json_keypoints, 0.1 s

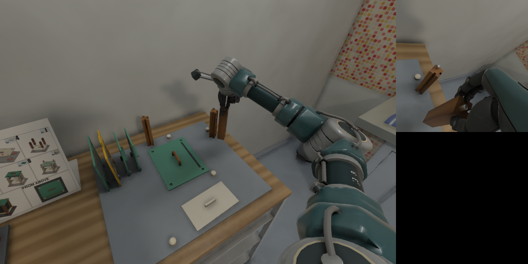R 569 -499 250, 0 -1 -100, 58 -82 1, 24, tips 15 26 124, 24 65 125, 7 65 125, -10 43 56, -22 41 51. Base. Head -35 41. Camera 123 -55 669, 62 -44 -65, -58 -82 0
{"arm": {"points": [568.1, -498.0, 370.1, 555.8, -480.7, 249.9, 581.2, -516.6, 250.2], "thumb": [14.9, 25.7, 124.0], "index": [23.7, 64.7, 125.0], "middle": [6.5, 64.8, 125.0], "ring": [-9.9, 42.6, 55.7], "little": [-22.0, 41.5, 50.9]}, "base": [0.0, 0.0, 0.000], "head": [-0.618, 0.708]}

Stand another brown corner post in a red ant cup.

{"arm": {"points": [549.4, -472.1, 385.6, 539.9, -461.7, 265.6, 560.2, -482.5, 265.7], "thumb": [18.0, 55.6, 112.8], "index": [21.7, 50.4, 120.2], "middle": [5.5, 48.8, 118.0], "ring": [-10.0, 42.8, 55.5], "little": [-21.4, 41.1, 51.4]}, "head": [-0.616, 0.708]}
